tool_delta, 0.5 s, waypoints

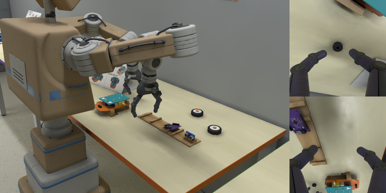R 9 509 1062, -7 99 12, -88 0 -48, 80, tips 0 -49 146, 0 48 147. L -45 567 1418, 8 98 19, -93 0 37, 45, tips 0 31 146, 0 -30 146. Base. Camera 613, 0 38 92, 100 -1 0

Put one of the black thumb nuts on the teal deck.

R498500500500500500501t500500500i500500500 L500502500500500500501t500500500i500500500 B500500500
